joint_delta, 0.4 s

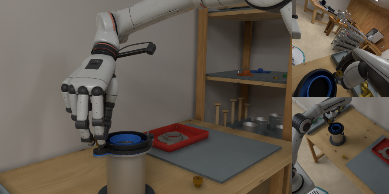R joints -11 35 70 -1 113 -154, 594 228 190, -2 3 -100, -55 83 4, 18, tips 21 46 177, 35 85 178, 8 86 178, -14 61 79, -31 59 72. Torso joints 505. Base. Camera 27 574 404, 74 -64 -18, -65 -76 0

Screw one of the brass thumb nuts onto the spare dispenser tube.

R499503500502497501482t502514496i498492498m500496498r500500500l501500500 B500500500
